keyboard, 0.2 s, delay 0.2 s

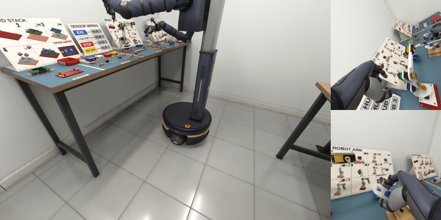R -203 143 1620, -69 71 12, -29 -42 86, 30, tips 15 24 124, 23 68 125, 6 69 125, -10 42 56, -22 42 51. L -443 12 1430, -3 97 26, 11 26 -96, 20, tips 15 -23 124, 15 -71 125, 6 -43 74, -10 -40 66, -22 -40 60. Base. Camera 1127, 1 55 83, 100 -2 0

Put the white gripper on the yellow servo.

R> a10 r16 s17 e5 j11 x15 L> x1
